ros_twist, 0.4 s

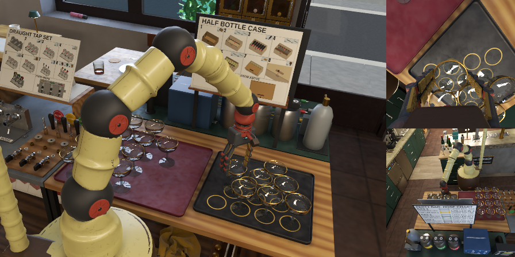R 508 -357 133, -1 0 -100, 66 -75 0, 88. Camera -522 -349 944, 83 14 -54, 21 -98 7

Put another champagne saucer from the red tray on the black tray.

twist: {linear: {x: -0.009, y: -0.010, z: -0.030}, angular: {x: 0.00, y: 0.00, z: 0.00}}
gripper: {position: 0.084}
